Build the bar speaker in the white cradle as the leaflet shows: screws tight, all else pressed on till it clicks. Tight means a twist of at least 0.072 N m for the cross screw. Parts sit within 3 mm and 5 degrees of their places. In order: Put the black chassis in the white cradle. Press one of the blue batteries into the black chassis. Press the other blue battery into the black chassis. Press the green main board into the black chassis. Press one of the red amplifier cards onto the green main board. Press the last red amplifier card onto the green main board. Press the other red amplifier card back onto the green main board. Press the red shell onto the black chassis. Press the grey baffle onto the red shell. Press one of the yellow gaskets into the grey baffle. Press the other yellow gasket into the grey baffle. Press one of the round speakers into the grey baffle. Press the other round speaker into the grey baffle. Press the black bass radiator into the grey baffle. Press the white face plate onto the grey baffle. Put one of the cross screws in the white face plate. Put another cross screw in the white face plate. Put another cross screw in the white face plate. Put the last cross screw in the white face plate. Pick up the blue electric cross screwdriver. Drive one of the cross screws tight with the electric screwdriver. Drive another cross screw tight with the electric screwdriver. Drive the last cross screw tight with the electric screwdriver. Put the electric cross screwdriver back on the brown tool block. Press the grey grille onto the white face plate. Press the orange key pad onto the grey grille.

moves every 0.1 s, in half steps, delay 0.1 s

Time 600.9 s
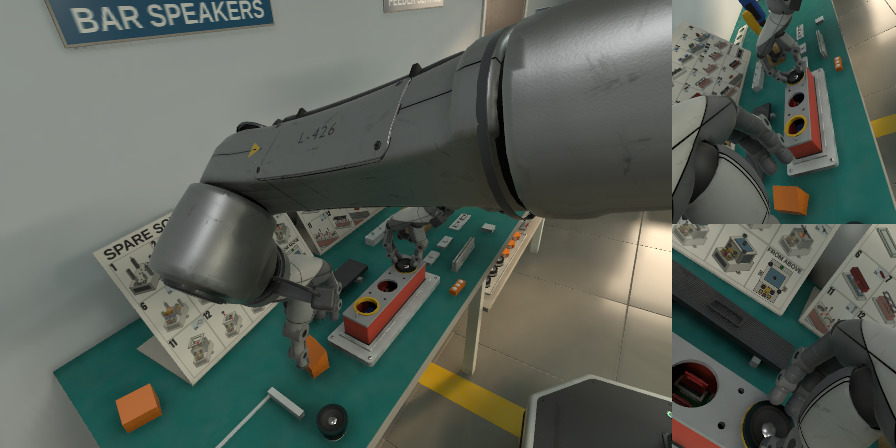C530 R523618417499600500422499563027t515529633i525573635m507572635r489544571e588544475 L481586335500600500470500405066t512490634i526408635m507408635r489456571e541504275

hold
Rt500501500i500499500m500499500
Rt500505499i500497499m500497499r500500497
Rt500508499i500495499m500496499
R504508501t500508499
R502496501t500505500i500497500m500499500e498494496 L502502501500496500500
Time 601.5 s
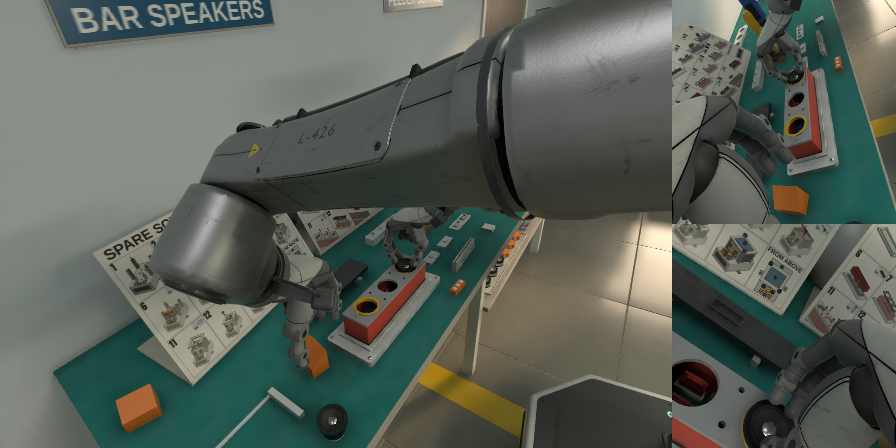C530 R523619417499600500422499563021t516534633i526572635m507569634r489544569e588544475 L481586335500600500470500405066t512490634i526408635m507408635r489456571e541504275

R503482500t499497501i499500500m500504501r500500502e497484500 L502506501500490500500
R506460502t498491501i500505500m500507501r500500503e496474505 L503510500500484500500
R510444506t499494501i500502500m500503501e501468511 L506512500500480503500
R524446518t499494500i500504500m500504500e509468524 L506514500500478503500
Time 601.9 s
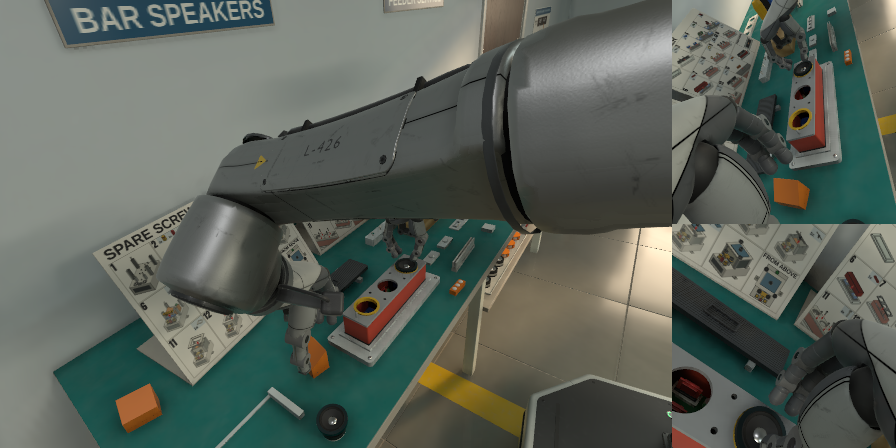C530 R524611417498600500422499563029t515529634i525574635m507574635r489543571e588539477 L481589335500600500480500402066t512490634i526408635m507408635r489456571e543504273

R539462534t500498500i500501500m500502500e520476541 L506518500500476500500
R547478544t499495500i500505500m500505500e526486547 L504520501500474500500
R548486548t500498500i500502500m500502500e530490548 L503518503502474501500
R553490546t499495500i500504500m500504500e531492546 L504518501502476501500
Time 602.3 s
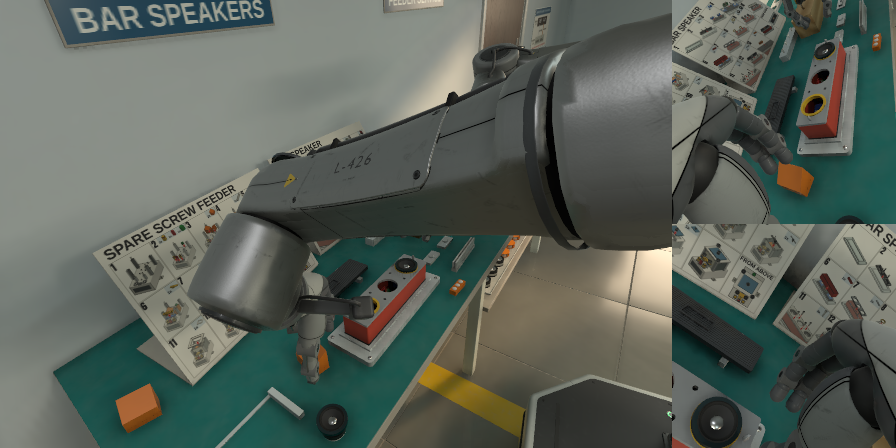C530 R533606426498600500422498563037t514524634i525577635m507578635r489544571e594534487 L481593336500600500499500400066t512490634i526408635m507408635r489456571e545503271

R553492546t500498500i500502500m500501500e536492550 L504518501502476501500t500499500i500501500m500501500
R551492548t499495500i500505500m500504500e537492549 L503518500500476503500
R551492548t500498500i500502500m500502500e537492543 L503518500500476503500
R553492546t499496500i500504500m500505500e540490543 L504518501500476500500
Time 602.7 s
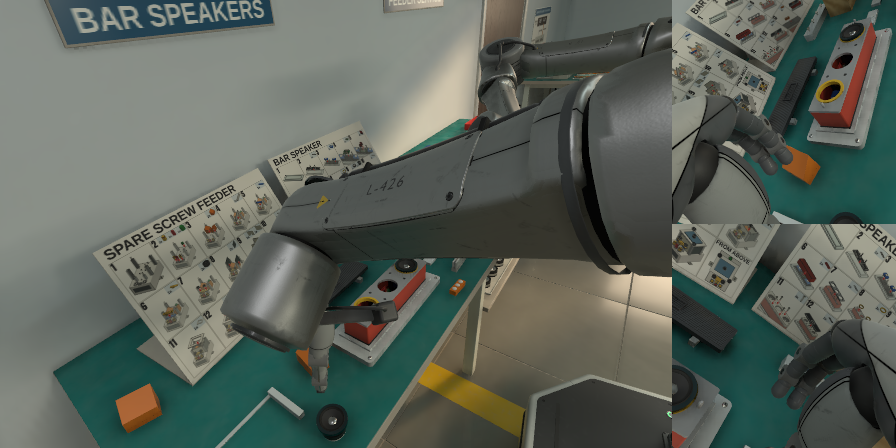C530 R543604436498600500422498563045t514520634i525581635m507581635r489544571e602533498 L481598335500600501517501401065t512490634i526409635m507408635r489456571e547504269

R553492546t500499500i500501500m500502500 L503518503500476500500
R551492545t499496500i500504500m500504500 L502520501500476500500
R551492545t500498500i500501500m500501500 L503518500500476503500
R550494544t499495500i500504500m500504500e545488537 L503518500500474503500
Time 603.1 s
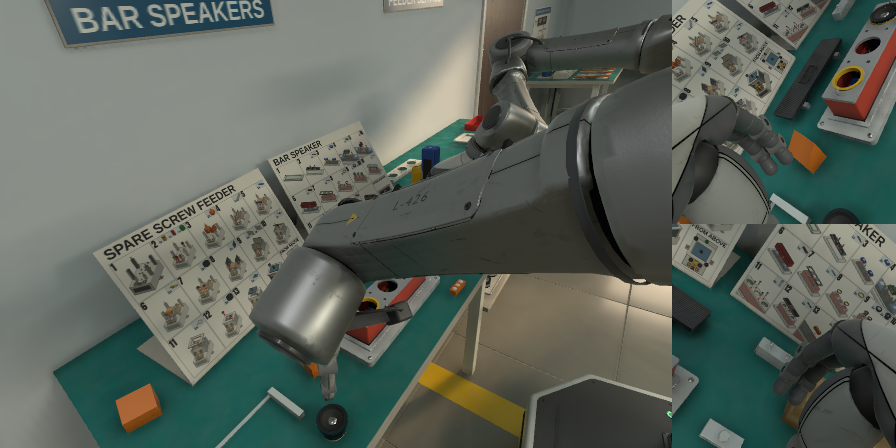C530 R554602446498600500422498563051t513517634i525585635m507585635r489544571e613531508 L481603335500600500535500406065t512490634i526409635m507409635r489456571e547503269

R545494542501500498500t500499500i500501500m500501500 L503518500500474503500t500499500i500501500m500501500
R536492534t499497500i500504500m500503500 L503520500500476503500
R527494524 L504518501502476501500
R515498513 L504516501500480500500e494510500
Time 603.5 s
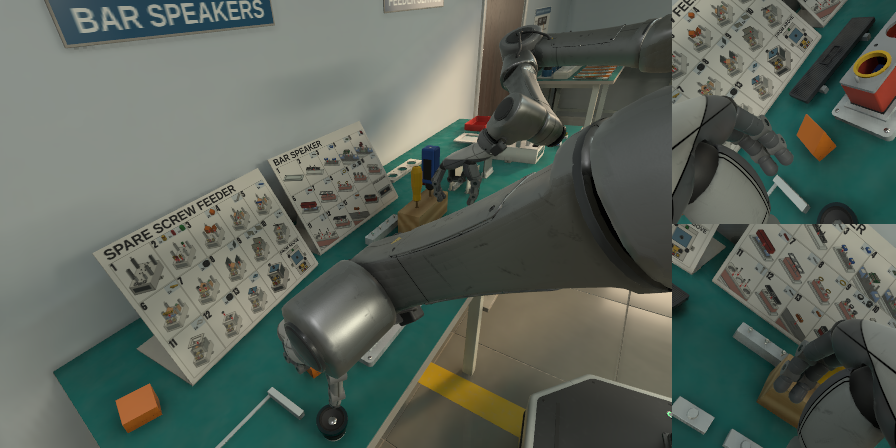C530 R562601453498600500422499563058t513514634i525588635m507588635r489544571e621529514 L481607335499600501552501415063t512489634i526410635m507409635r489456571e546500272

L506514502500482500500
R503498500 L504518498502480501500
L501518498502478501500
L501518498500476503500t500499500i500501500m500501500
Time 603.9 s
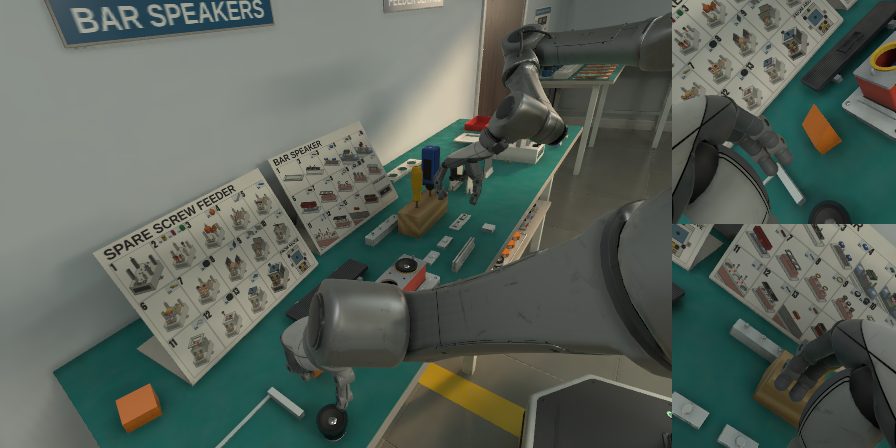C530 R562601454499600501422499563059t513514634i525589635m507588635r489544571e622529515 L482611336500600500564500423063t512489634i526410635m507409635r489456571e548509266

L501516498500474503500
L501520498503476503500
L500526500503482503500
L503534500502488501500
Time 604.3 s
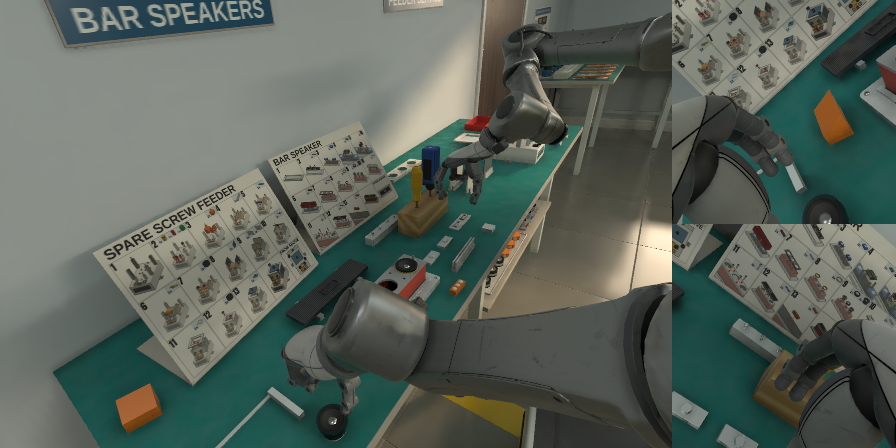C530 R562601454499600501422499563059t513514634i525589635m507588635r489544571e622529515 L481616336499600501576501435062t512488634i526410635m507410635r489456571e549517263

L504540501500494500500
L503540500
L503534503
L502526501
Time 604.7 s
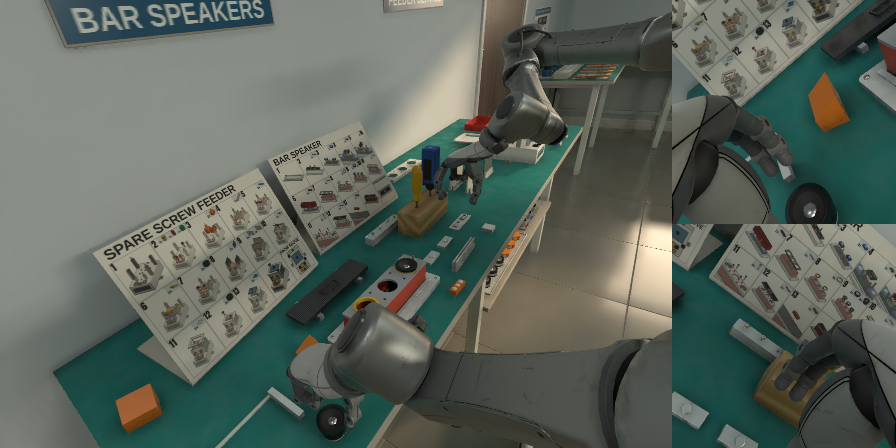C530 R562601454499600501422499563059t513514634i525589635m507588635r489544571e622529515 L482625336499600501578501437061t512488634i526410635m507410635r489456571e548524264

L503520500
L503512500
L503504500
hold
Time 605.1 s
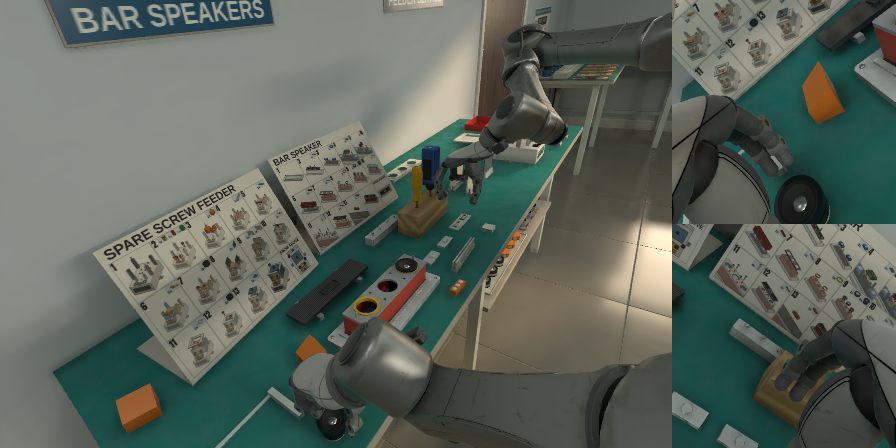C530 R562601454499600501422499563059t513514634i525589635m507588635r489544571e622529515 L482629336499600501578501437061t512488634i526410635m507410635r489456571e547527264

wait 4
L503498503
hold
hold
L503502500
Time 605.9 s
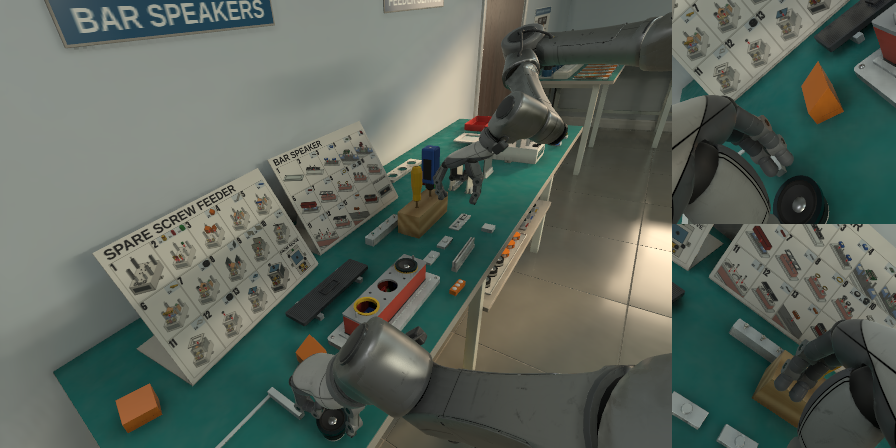C530 R562601454499600501422499563059t513514634i525589635m507588635r489544571e622529515 L482629336499600501578501437061t512488634i526410635m507410635r489456571e547527264

L501508498
L500510500
L502510501
L503508500
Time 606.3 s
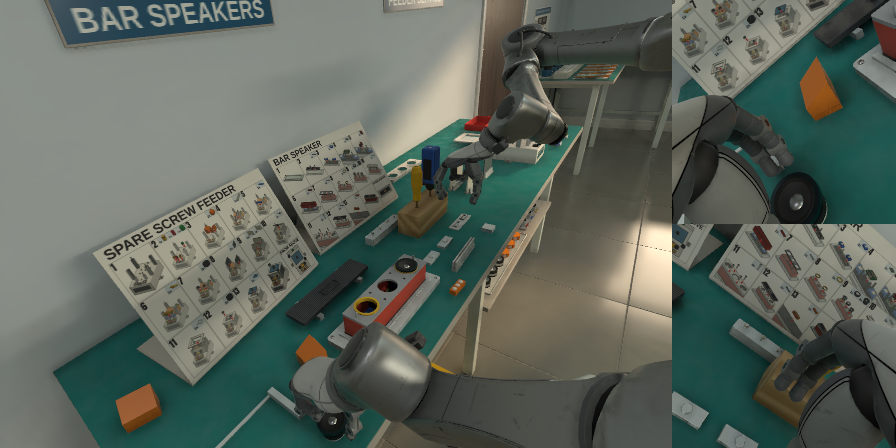C530 R562601454499600501422499563059t513514634i525589635m507588635r489544571e622529515 L481631336499600501578501437061t512488634i526410635m507410635r489456571e547529264

L503506500
hold
L503500500
hold
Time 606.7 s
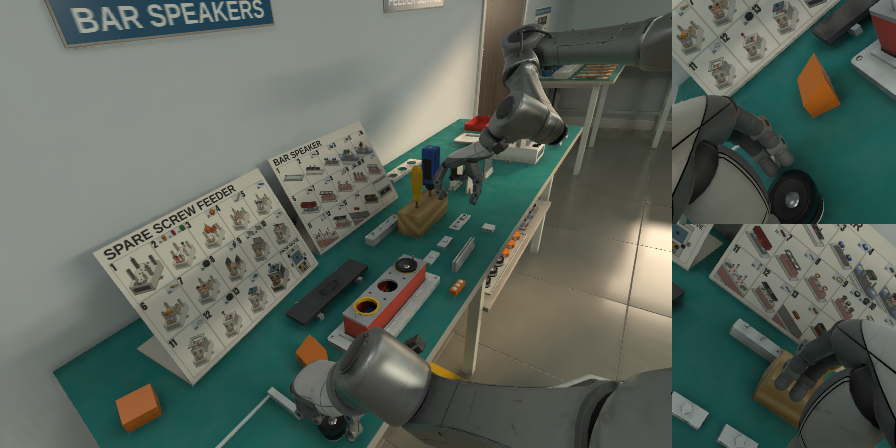C530 R562601454499600501422499563059t513514634i525589635m507588635r489544571e622529515 L481632336499600501578501437061t512488634i526410635m507410635r489456571e547530264

hold
Lt500498500i500502500m500502500
Lt501495500i500506500m500505500
Lt501492500i500509500m500508500
Lt502490500i500510500m500510499
Lt502490500i500510500m500511499
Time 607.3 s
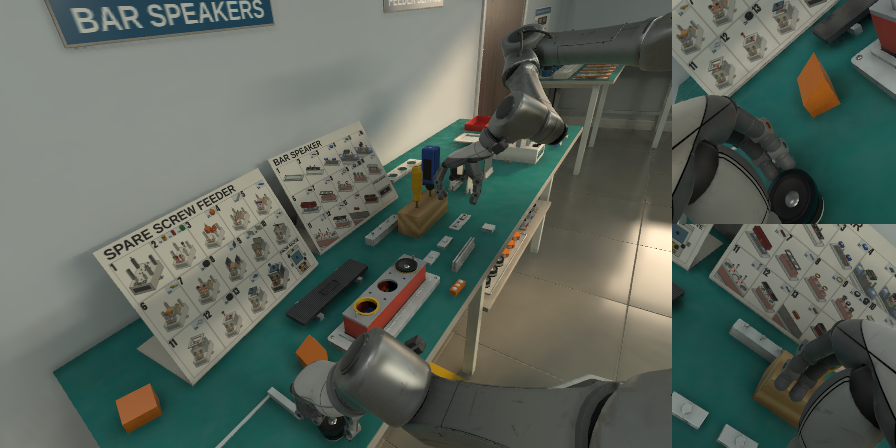C530 R562601454499600501422499563059t513514634i525589635m507588635r489544571e622529515 L481632336499600501578501437046t513481634i526419635m507418635r489456571e547531264

Lt500502500i500499500m500504500
Lt500497500i499500500m500500499r500500499
Lt500491499i499502499m500502499r500500497
Lt501491499m500502499
Lt501491498i500505499m500505499r500500497
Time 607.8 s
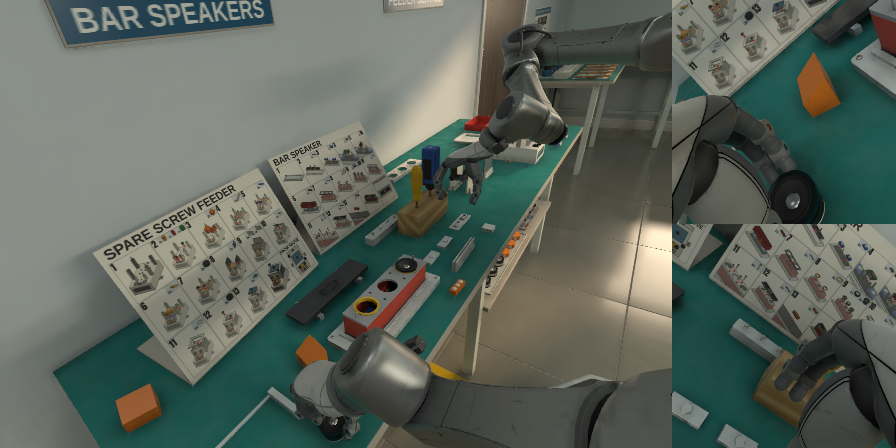C530 R562601454499600501422499563059t513514634i525589635m507588635r489544571e622529515 L481632336499600501578501437045t514480634i525420635m507419635r489456569e547531264

Lt500491499r500500497
Lt500492499r500500497
Lt500492499r500500497
hold
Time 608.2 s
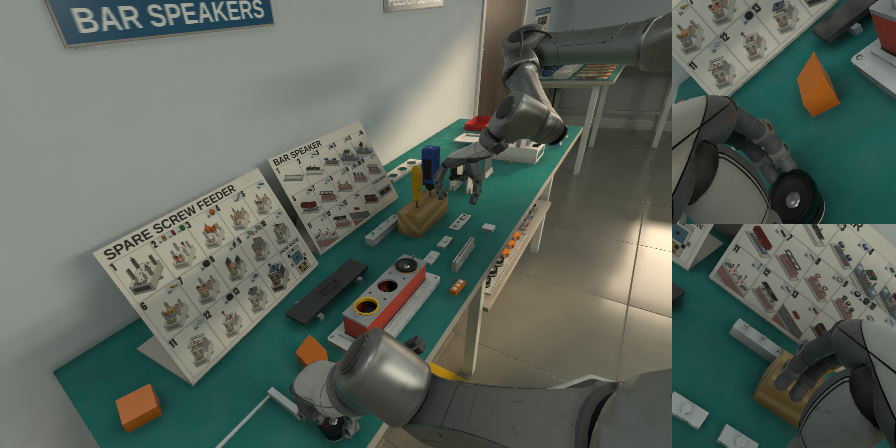C530 R562601454499600501422499563059t513514634i525589635m507588635r489544571e622529515 L481632336499600501578501437044t514480634i526420635m507420635r489456566e547531264

Lt500491499r500499497
hold
hold
L502484501t500491499r500499498
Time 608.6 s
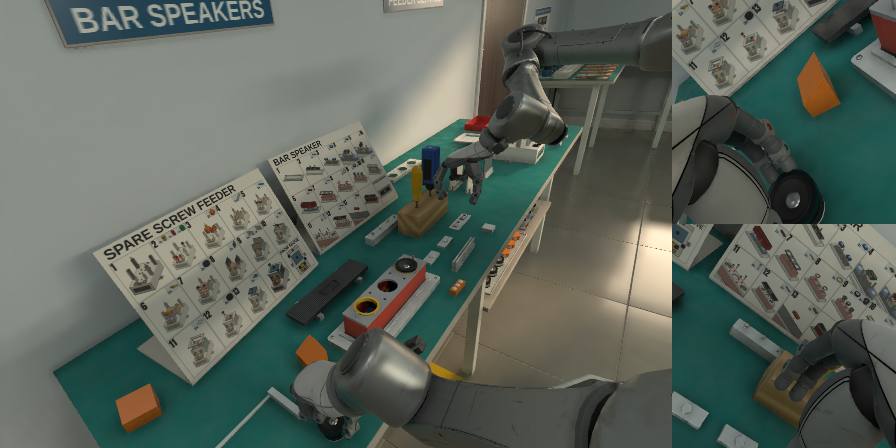C530 R562601454499600501422499563059t513514634i525589635m507588635r489544571e622529515 L481632336499600501578501437044t514480634i526420635m507420635r489455562e547531264

L502470501
L505454504
L508442509t500491499r499499499
L512436526
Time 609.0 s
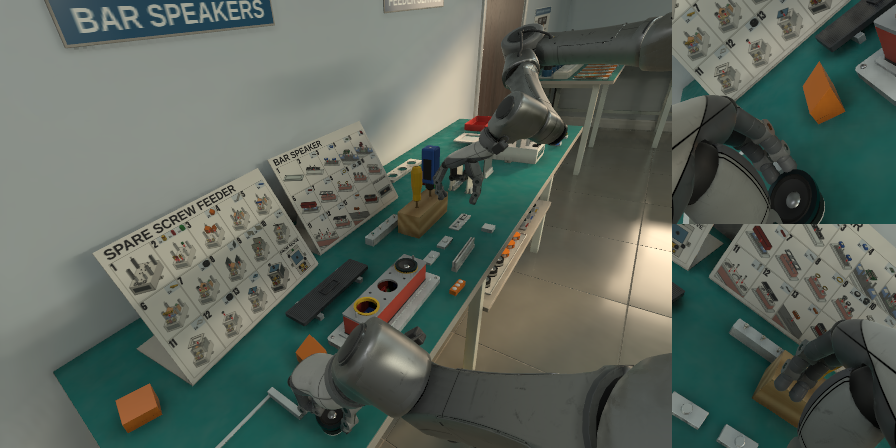C530 R562601454499600501422499563059t513514634i525589635m507588635r489544571e622529515 L481625336499600501578502437044t514480634i526420635m507420635r489454561e548524264

L517434544
L522440557e487470518
L526448568
L528464575
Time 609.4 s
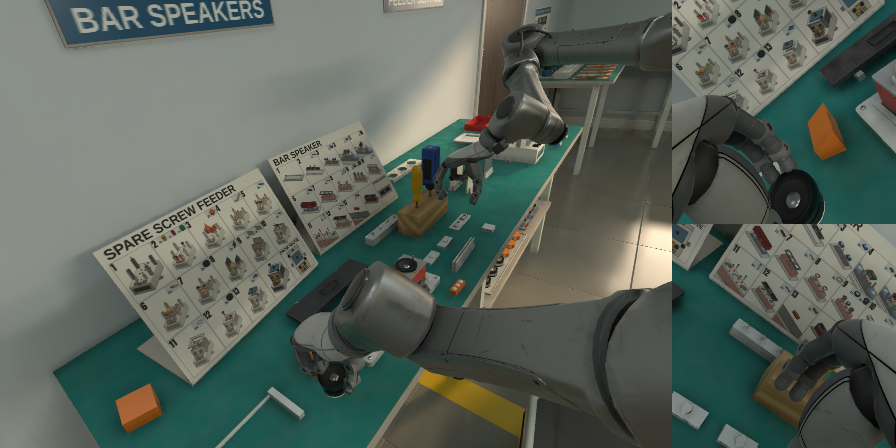C530 R562601454499600501422499563059t513514634i525589635m507588635r489544571e622529515 L485612346499600501578502437044t514480634i526420635m507420635r488454560e546517266

L532480579
L532492582
L531496583
L532498579e463522548
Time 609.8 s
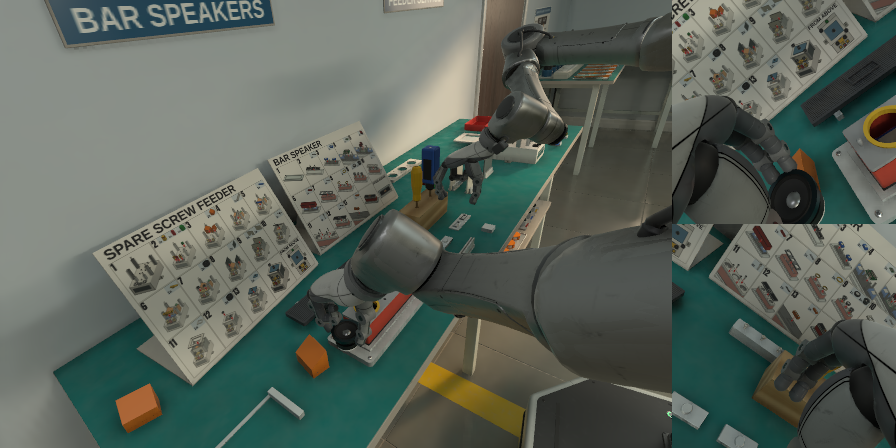C530 R562601454499600501422499563059t512514634i525589635m507588635r489544571e622529515 L491609363499600501578501437044t514480634i526420635m507420635r488454560e540522273

L529496573e466520548
L526496565e470522546
L524496558e473516543
L519496551
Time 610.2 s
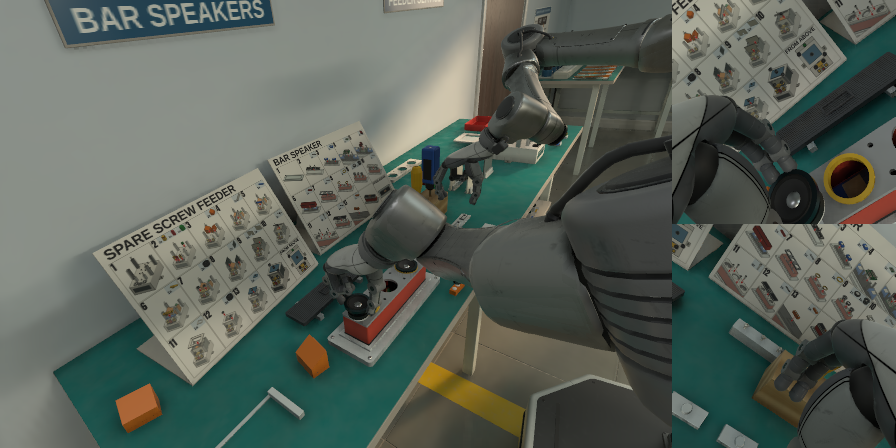C530 R562601454499600501422499563059t513514634i525589635m507588635r489544571e622529515 L496609378499600501578501437044t514480634i526420635m507420635r488454560e533525282

L517500544
L513508530
L508516518
L505518507
